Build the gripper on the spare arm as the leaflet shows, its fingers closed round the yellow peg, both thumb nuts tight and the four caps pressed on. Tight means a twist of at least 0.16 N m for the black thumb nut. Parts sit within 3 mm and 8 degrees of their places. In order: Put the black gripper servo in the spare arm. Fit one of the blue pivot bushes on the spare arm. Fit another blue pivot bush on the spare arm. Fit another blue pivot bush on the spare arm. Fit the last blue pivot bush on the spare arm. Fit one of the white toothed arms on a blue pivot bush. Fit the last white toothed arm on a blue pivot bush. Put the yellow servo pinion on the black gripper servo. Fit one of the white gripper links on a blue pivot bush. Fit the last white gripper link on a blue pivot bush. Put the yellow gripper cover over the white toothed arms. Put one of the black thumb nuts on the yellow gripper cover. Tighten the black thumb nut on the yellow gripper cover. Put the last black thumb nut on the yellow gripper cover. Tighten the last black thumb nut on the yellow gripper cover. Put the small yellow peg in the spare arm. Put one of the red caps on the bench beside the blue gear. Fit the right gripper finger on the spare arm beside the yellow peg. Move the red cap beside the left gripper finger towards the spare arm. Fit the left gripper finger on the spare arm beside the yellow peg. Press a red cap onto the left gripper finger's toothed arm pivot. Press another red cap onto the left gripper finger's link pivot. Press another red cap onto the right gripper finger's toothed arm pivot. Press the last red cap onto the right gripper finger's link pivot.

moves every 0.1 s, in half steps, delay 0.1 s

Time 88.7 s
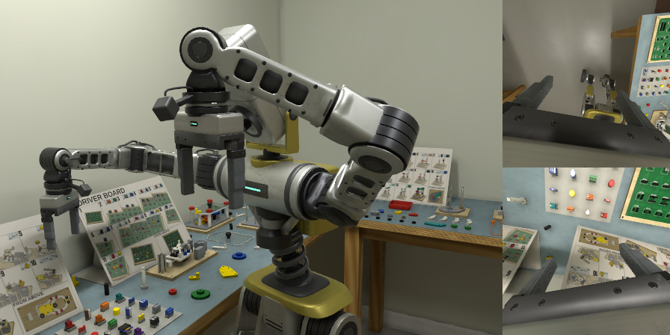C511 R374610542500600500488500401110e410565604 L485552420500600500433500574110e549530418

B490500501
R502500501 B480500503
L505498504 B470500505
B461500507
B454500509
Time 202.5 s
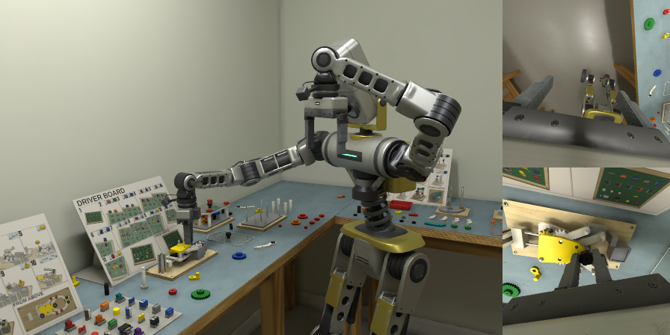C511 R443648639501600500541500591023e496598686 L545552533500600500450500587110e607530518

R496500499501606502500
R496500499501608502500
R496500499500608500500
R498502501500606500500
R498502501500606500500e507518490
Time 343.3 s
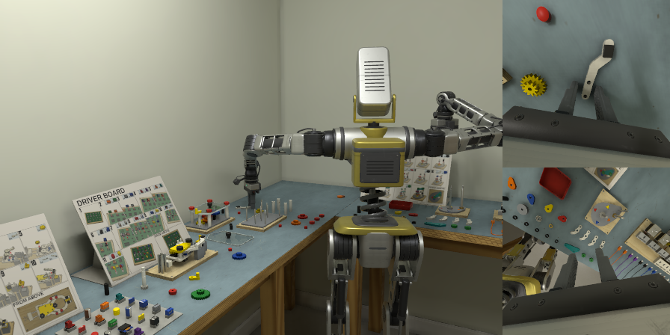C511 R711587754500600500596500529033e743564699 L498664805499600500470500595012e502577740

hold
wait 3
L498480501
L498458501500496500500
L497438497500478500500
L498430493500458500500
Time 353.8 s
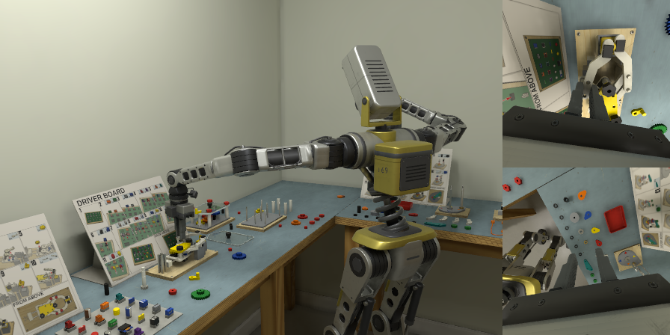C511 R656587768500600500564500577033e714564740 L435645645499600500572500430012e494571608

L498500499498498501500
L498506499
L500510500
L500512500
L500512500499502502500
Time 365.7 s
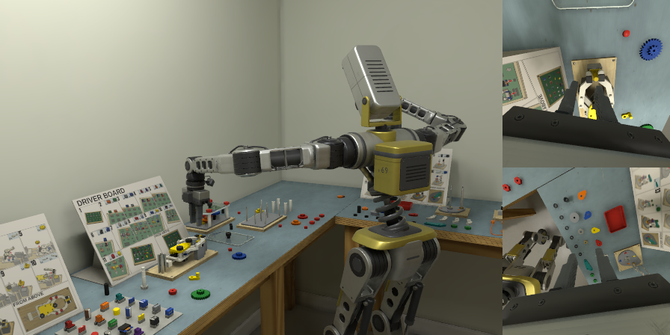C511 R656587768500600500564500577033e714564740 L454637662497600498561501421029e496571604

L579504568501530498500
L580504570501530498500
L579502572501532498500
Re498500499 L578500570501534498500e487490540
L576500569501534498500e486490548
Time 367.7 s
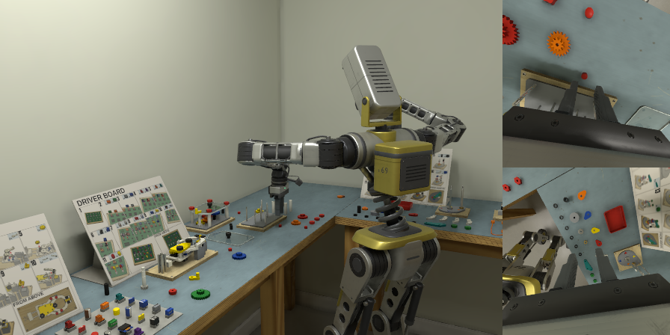C511 R656587768500600500564500577033e714565740 L528654728500600500458500409029e498575667

L502518501
hold
hold
hold
hold
L499510502
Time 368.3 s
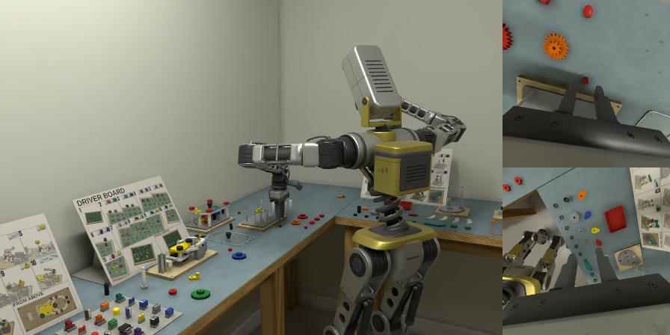C511 R656587768500600500564500577033e714565740 L528655728500600500457500410029e498576667

L499524502e504504507
L500534500
L499534502
L499526502
L499516502
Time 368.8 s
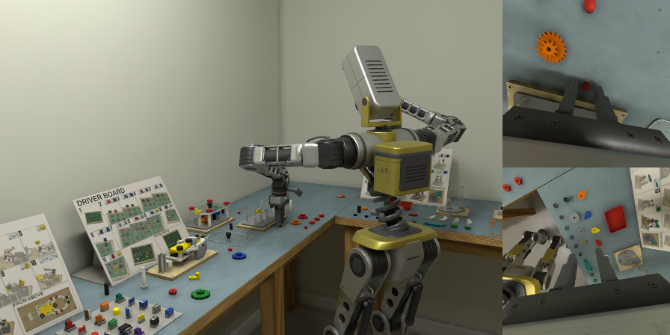C511 R656587768500600500564500577033e714565740 L528663729500600500457500410029e499579669

L500508500
hold
hold
L500500500500500500471
hold
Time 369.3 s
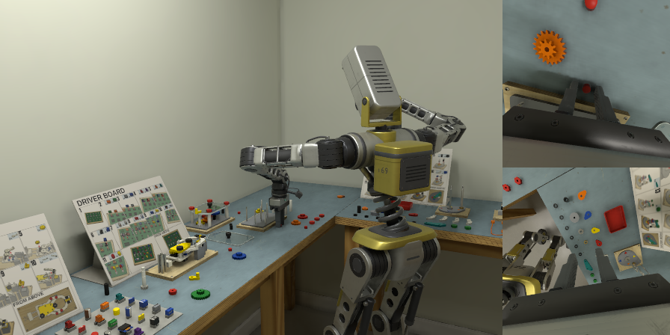C511 R656587768500600500564500577033e714565740 L528664729500600500457500410012e500579670

hold
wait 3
L500482500
L498458499500498500500
L494426498500490500500
L490402491500484500500
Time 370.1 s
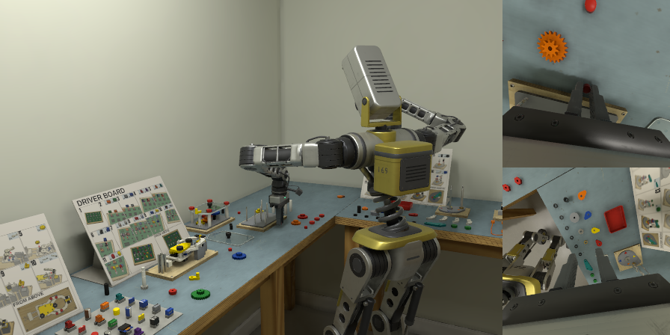C511 R656587768500600500564500577033e714565740 L528657729500600500459500409013e498575667

L471402471500476500500
L450420450500470500500
L428454432498466499500
L414484420498462499500e477488404
L407498416498460499500
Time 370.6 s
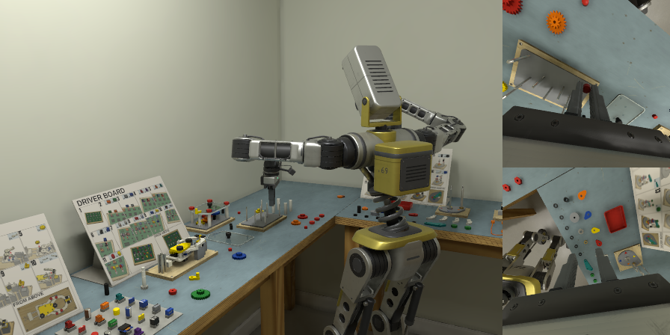C511 R656587768500600500564500577033e714565740 L515637716500600500485500401013e491567646

L405500415500460500500
L405504415500458500500
L407504418499454502500
L406500420498454501500
L407498418498454499500
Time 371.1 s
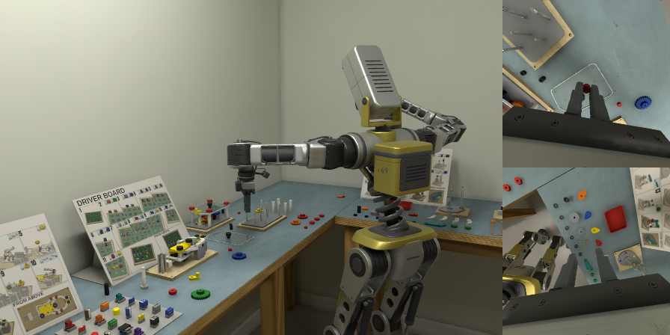C511 R656587768500600500564500577033e714565740 L489637693500600501526501403013e491569620

L409500416500454500500
L411502417499456502500
L409500418499456502500
L406500420500458500500
L405498417500460500500
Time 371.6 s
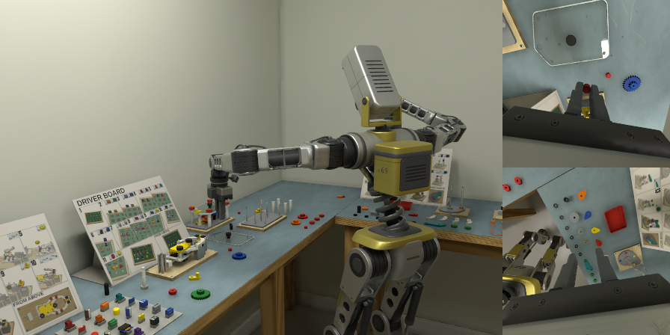C511 R656587768500600500564500577033e714565740 L461637667500600500567500426013e496571605

L405496417498460501500
L407500418498464501500
L414508422499468502500
L429522436499474502500
L444532455499482502500
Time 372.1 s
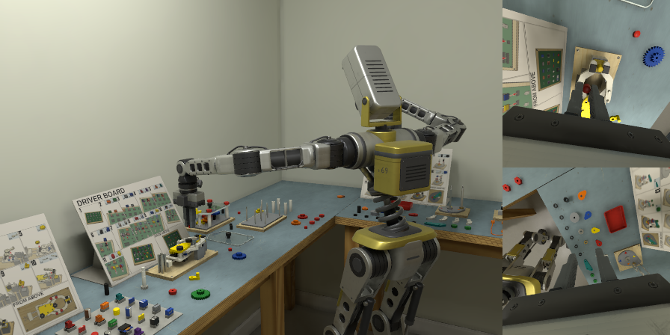C511 R656587768500600500564500577033e714565740 L437639645500600500588500452013e495571605

L467532476499488502500
L490526493500492500500
L500514500
hold
hold
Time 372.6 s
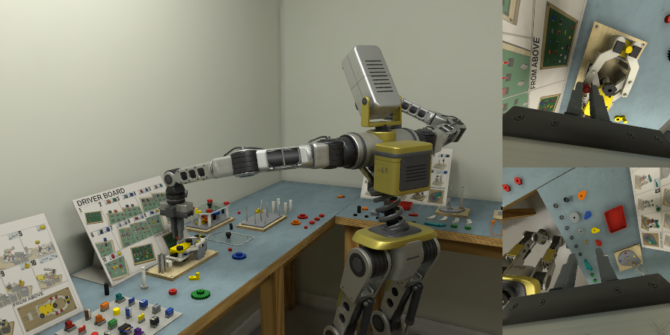C511 R656587768500600500564500577033e714565740 L433645642500600500591500458013e494572609

hold
hold
Re503494497 L499502502
L499504502
L499506502
L499508502
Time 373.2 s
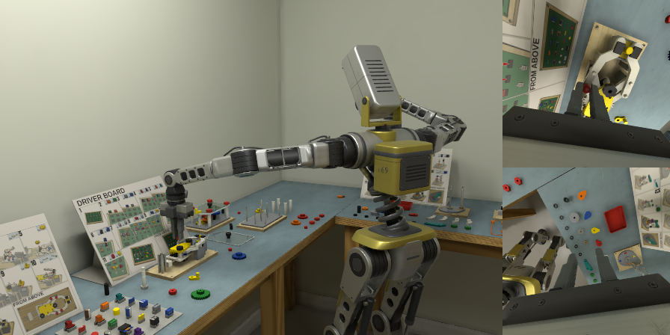C511 R656587768500600500564500577033e714564740 L433645642500600500591500458013e494572609

L499508502
L499506502
L499506502
L499506502
L499506502
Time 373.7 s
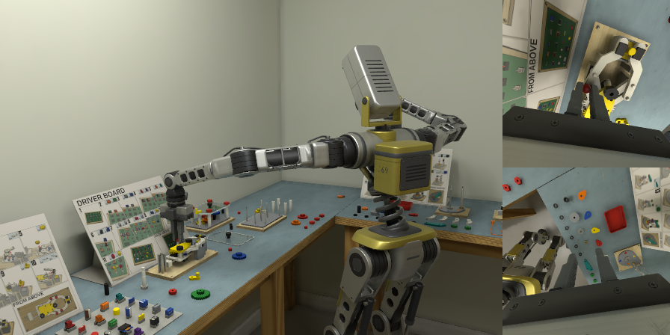C511 R656587768500600500564500577033e714564740 L432647642500600500591500458013e494572610

L499506502
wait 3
L501504502500500500514
L503502503500500500507
L502500499
L501496498
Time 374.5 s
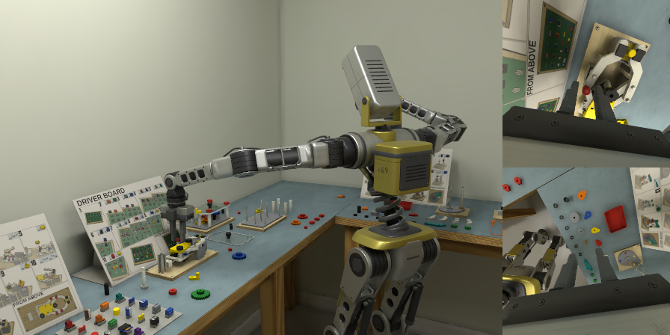C511 R656587768500600500564500577033e714564740 L433647642500600499591500458020e494572610

hold
hold
hold
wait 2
L503482503
L510462507500504500509
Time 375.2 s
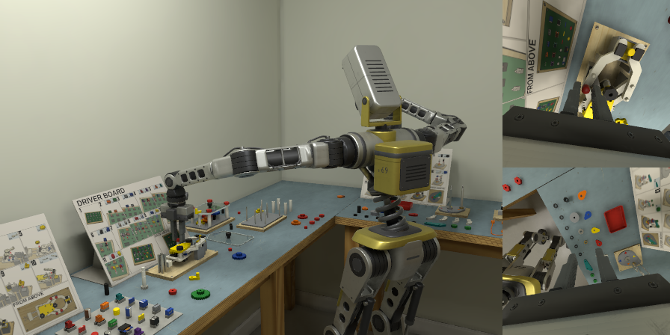C511 R656587768500600500564500577033e714564740 L433647642500600499591500458020e494572609

L535456522500512500500
L565460541500520500500
L584476555500528500500
L595492560500534500500
L601500562500536500500
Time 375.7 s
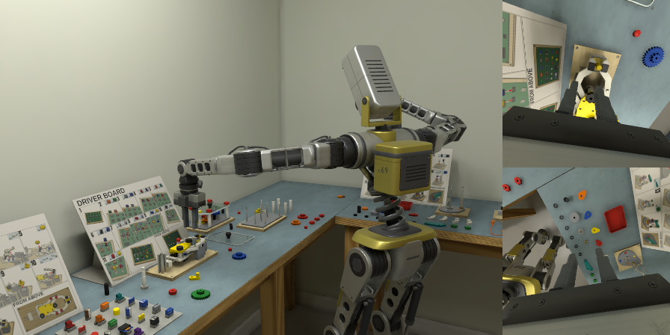C511 R656587768500600500564500577033e714564740 L448637653499600500582500442029e498570600

L605500563501540498500
L607500563501542498500
L608500566501544498500
L607498570501546498500
L604496573501546498500
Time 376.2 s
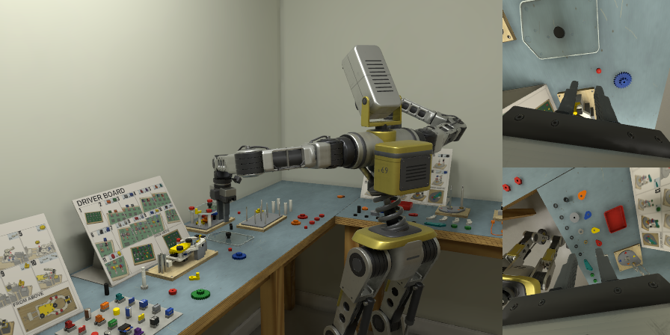C511 R656587768500600500564500577033e714564740 L477637671499600500553501415029e496571603

L602498572499548498500
Re498500499 L603500570499548498500e476500570
L601502568501548498500e478496579
L599502563502548501500
L601504562500548500500
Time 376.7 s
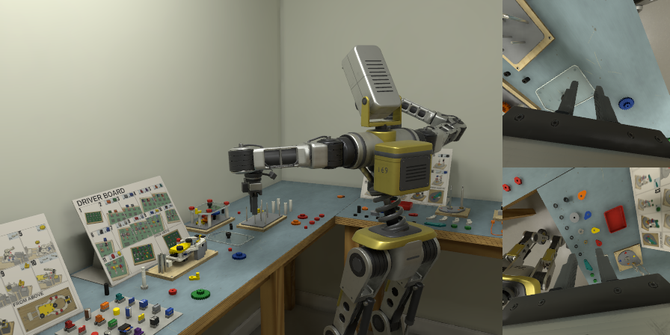C511 R656587768500600500564500577033e714564740 L509637692499600500504500400029e491571623

L603504562501546498500
L602504564501544498500
L599504567501544498500e513500616
L601504568501542498500
L602506564500540500500
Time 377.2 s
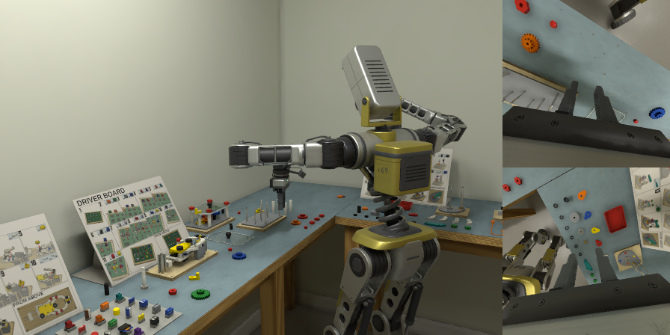C511 R656587768500600500564500577033e714564740 L534638709500600500465500406029e493572655

L593528553500536500500
L577550544502532499500
L550564531502526499500
L527566516500518500500
L511554505501512498500e513522514
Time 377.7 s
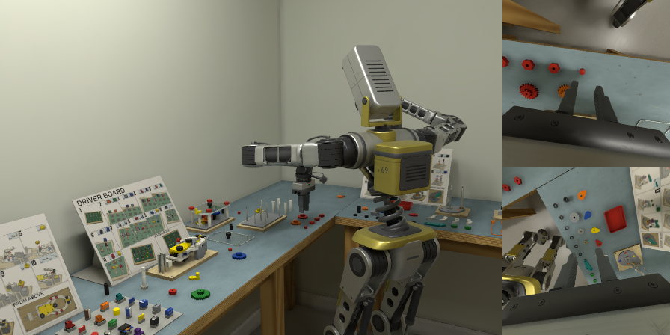C511 R656587768500600500564500577033e714564740 L555649721500600500439500421029e503580674

L502536501502508499500
L500516500
hold
hold
L498510499
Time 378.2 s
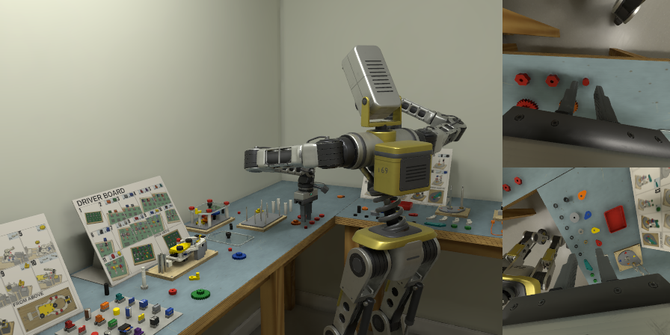C511 R656587768500600500564500577033e714564740 L556656721500600500435501424029e503582675

L498520501499500502500
L500528500
L502530501
L500524500
L500516500
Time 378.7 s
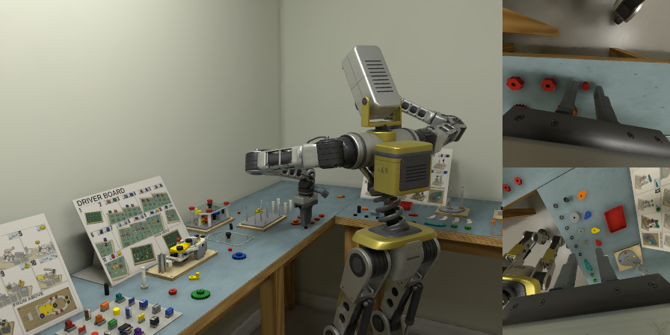C511 R656587768500600500564500577033e714564740 L556662721500600500435500424029e504585676

L500508500
hold
L500500500
L500500500500500500471
hold
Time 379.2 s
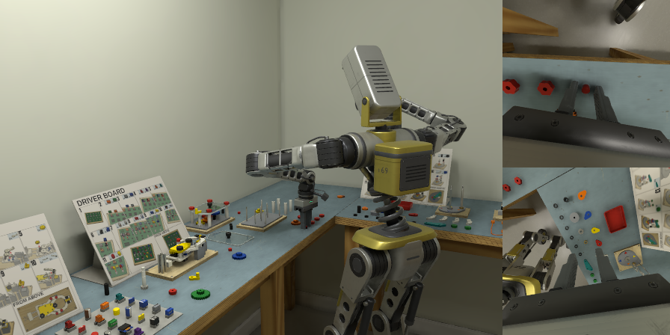C511 R656587768500600500564500577033e714564740 L555664721499600500435500424027e505586676

hold
hold
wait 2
L502480501
L502456499500498500500
L495426495500490500500
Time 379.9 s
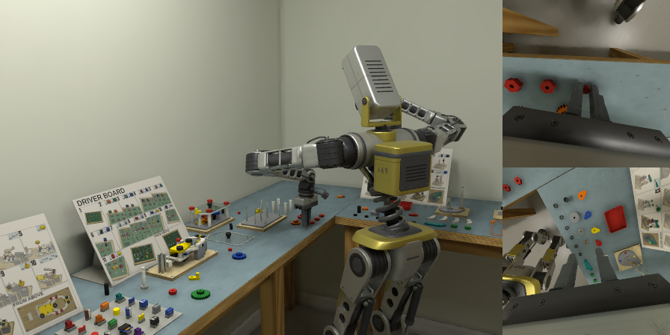C511 R656587768500600500564500577033e714564740 L556657721500600500436500423013e504584675

L484404489498482499500
L462404479498476499500e471446463
L442420469500470500500
L422454453500464500500
L405486440498462499500
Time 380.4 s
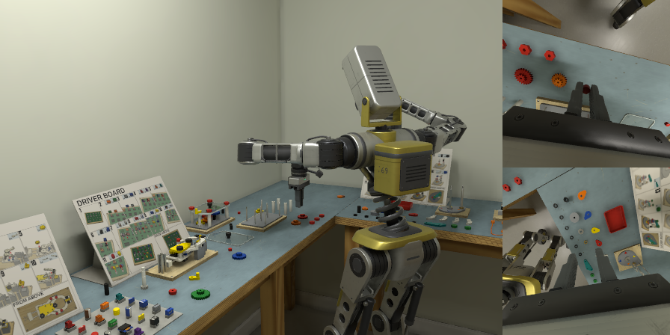C511 R656587768500600500564500577033e714564740 L543637714500600501457500410013e495572661

L396500433498458499500
L394500433498456499500
L395496431500456500500
L397496431499454502500
L398496436499452502500
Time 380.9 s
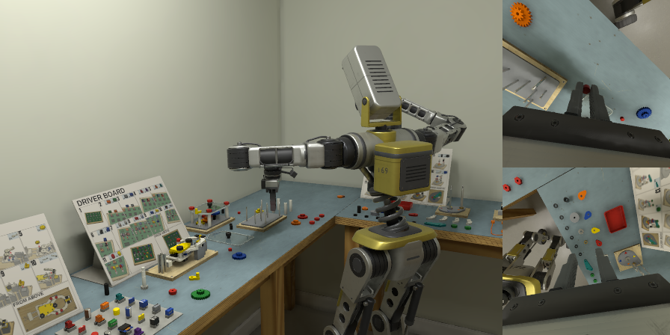C511 R656587768500600500564500577033e714564740 L511636693500600500502500400013e490572627

L398496440498450499500
L400500443498450499500
L397506444499452502500
L396506440499452502500
L395504437500452500500
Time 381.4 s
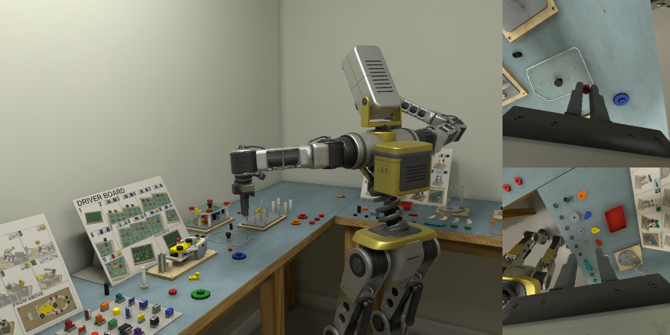C511 R656587768500600500564500577033e714564740 L483637676501600500548500412013e495571607

L396502435500454500500
L396502433499456502500
L397502431499458502500
L394502433499460502500
L393502437499462502500
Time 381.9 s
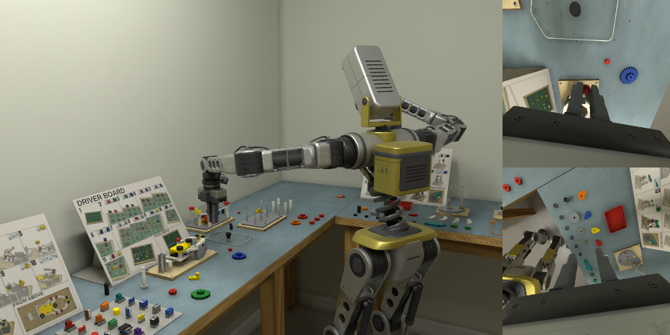C511 R656587768500600500564500577033e714564740 L454637657501600500579500439013e497571601

L398504442499466502500
L417514454499474502500
L439526466499480502500
L465530484499486502500
L488526497
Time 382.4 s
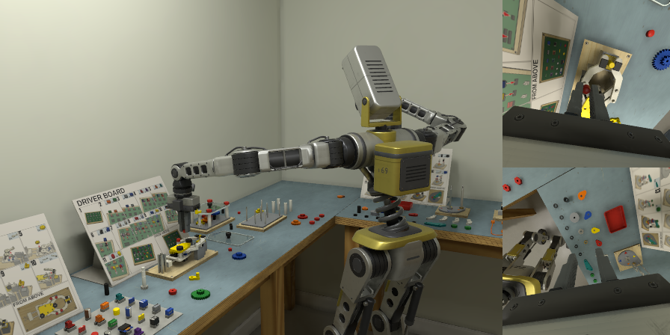C511 R656587768500600500564500577033e714564740 L437642647500600500590500457013e495572607

L499514502500498500500
hold
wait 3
L500502500
L501504502
L503506503
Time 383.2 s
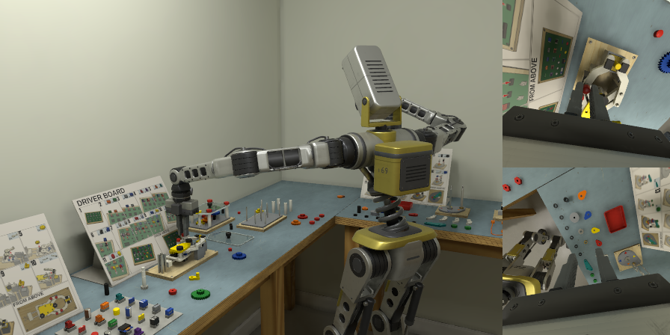C511 R656587768500600500564500577033e714564740 L437644648500600500591500458013e495573608

L504508501
L502510499
L501508498
L500508500
L500512500
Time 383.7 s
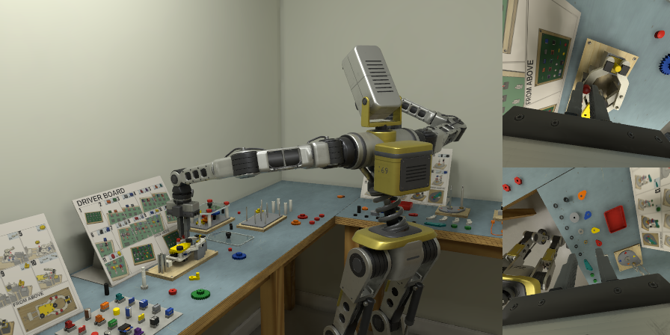C511 R656587768500600500564500577033e714564740 L437646648500600500591500458013e495573608

hold
L498500501
hold
L499496502
hold
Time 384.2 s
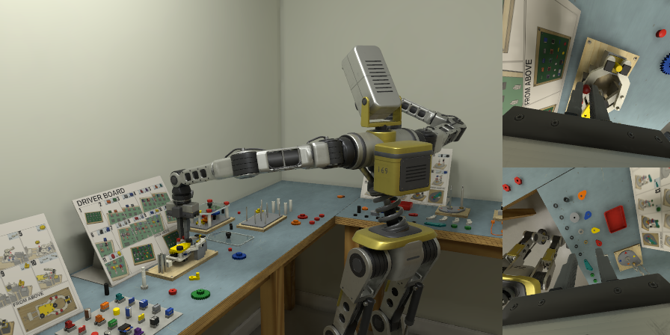C511 R656587768500600500564500577033e714564740 L437646648500600500591500458013e494573608

hold
hold
L503494503
L506494502500500500515
L503494503500500500507
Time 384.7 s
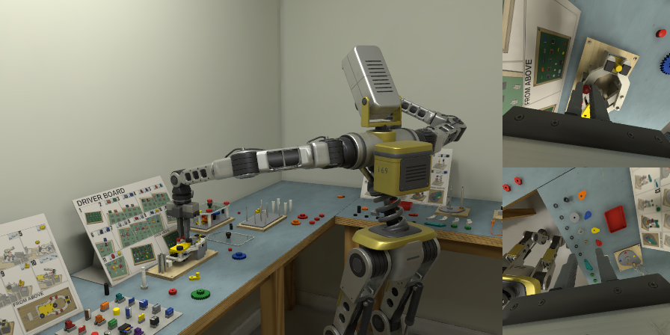C511 R656587768500600500564500577033e714564740 L437646648500600500590500457018e495573608

hold
hold
L501502498
hold
hold
L500500500
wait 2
L501482502
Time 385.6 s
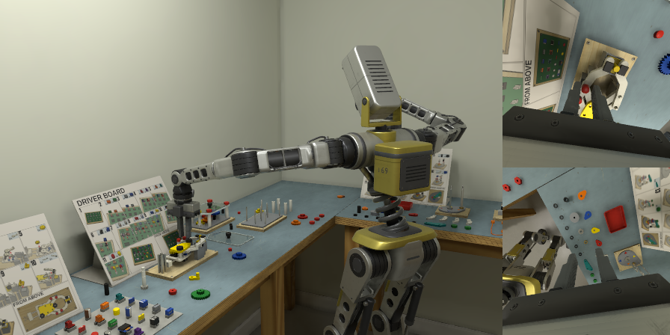C511 R656587768500600500564500577033e714564740 L438646648500600500591500457020e495573608

L505464512500504500509
L516456538500510500500
L528460564500516500500
L533476582500522500500
L536490587500526500500
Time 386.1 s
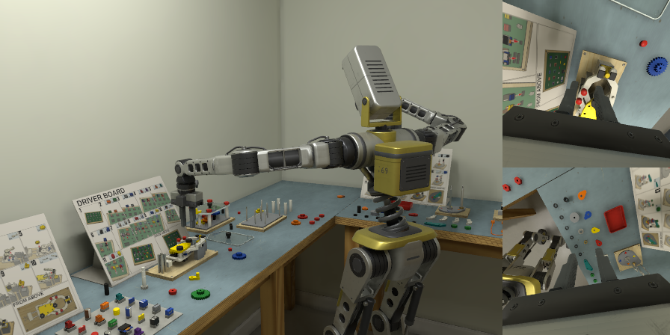C511 R656587768500600500564500577033e714564740 L442636658500600500586500449029e494572610

L539498592500528500500
L540498594500528500500
L540498594500530500500
L538498594500532500500
L539498592500532500500
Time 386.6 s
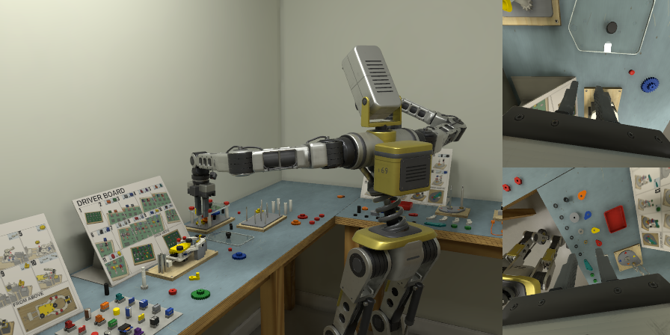C511 R656587768500600500564500577033e714564740 L453636684500600500569500427029e490574625

L540496588500530500500e497500562
L540496586500530500500e498496566
L540498586500530500500
L540500588502526499500
L540500588502524499500
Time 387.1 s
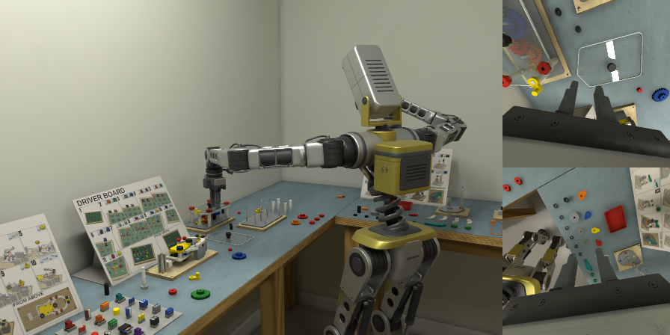C511 R656587768500600500564500577033e714564740 L464635709500600500545500411029e491574644

L534496578500520500500
L527492566499516502500
L518494547500510500500
L510498530502506501500
L504500514
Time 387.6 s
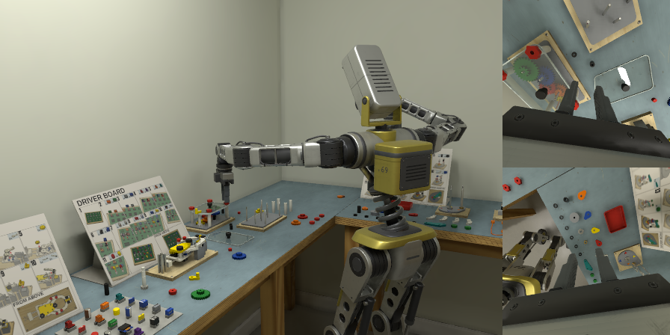C511 R656587768500600500564500577033e714564740 L471634727500600500531500405029e494575659

L501500504
hold
L500500500
B501500499
B509500489
B522499472
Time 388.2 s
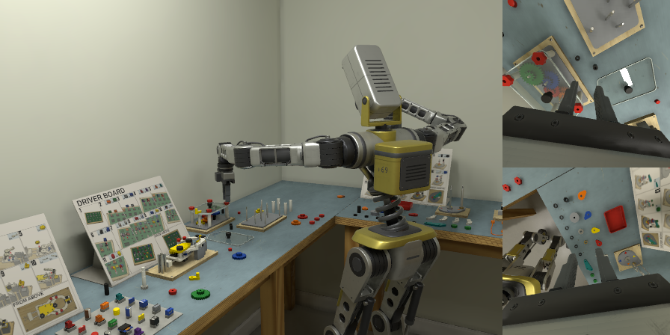C511 R656587768500600500564500577033e715564740 L472634729500600501530501404029e494575662

R501502504 L500502506498500499500 B536499455
B544498446
L501502504 B544498445
B536498454
B524499470
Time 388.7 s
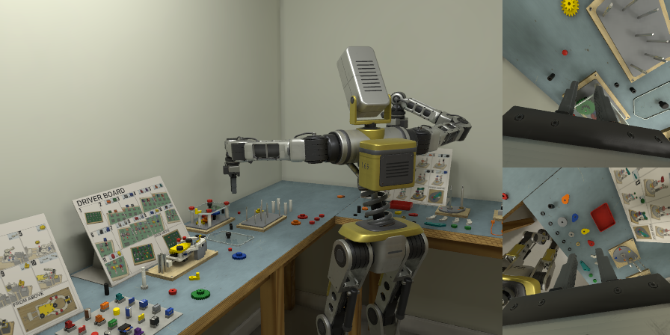C511 R670587780500600500578500563033e722564740 L482634778500600500511500401029e491575706

L500498494 B509500488
R497498497 L498498493
hold
hold
R501502502
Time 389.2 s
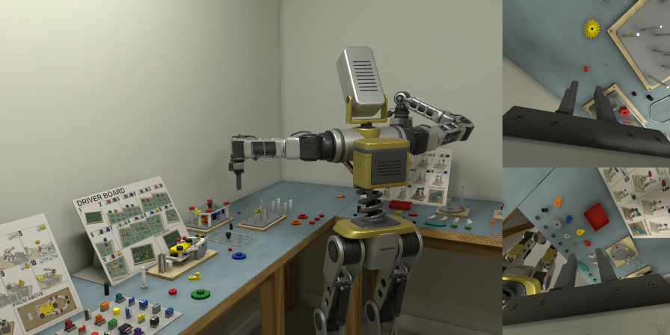C511 R672587780500600500579500561033e722564740 L483634781500600500509500400029e491575710

hold
hold
hold
L500502500
L501514498
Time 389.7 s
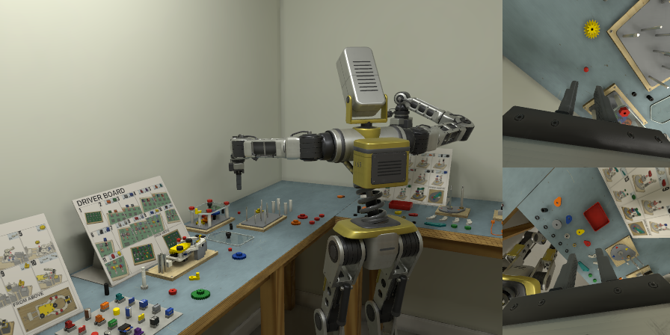C511 R672587780500600500579500561033e722564740 L483634781500600500508500400029e491575710

L501532498
L501554498
L500570500
L498570501
L498560501
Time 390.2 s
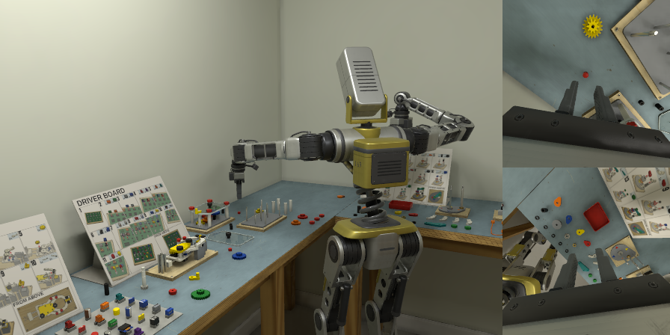C511 R672587780500600500579500561033e722564740 L483649781500600500508500400029e492581711

L498542501
L499526502
L500512500
hold
L500500500
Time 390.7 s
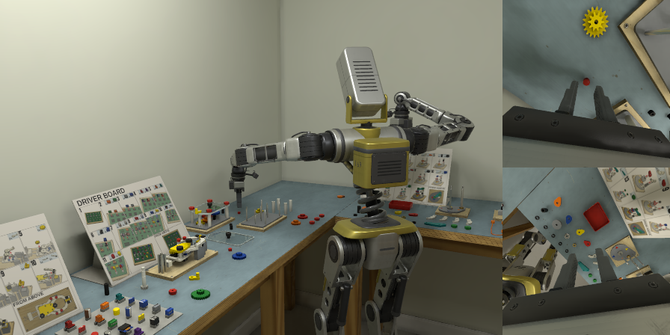C511 R672587780500600500579500561033e722564740 L483656781500600500509500400029e494584712

hold
L500502500
L498510499500502500500
L498520501
L498528499
L499532498
L498526499
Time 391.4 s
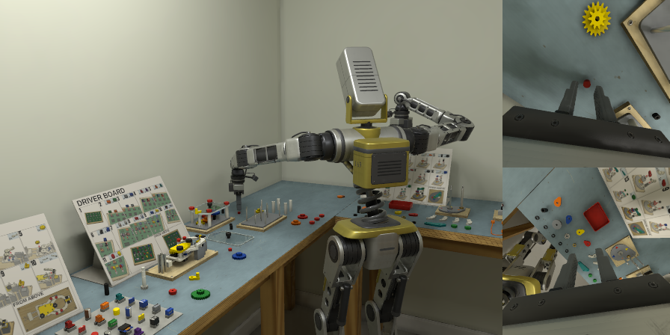C511 R672587780500600500579500561033e722564740 L482661781500600500508500400029e495587713

L499516502
L500508500
hold
hold
L500500500500500500471
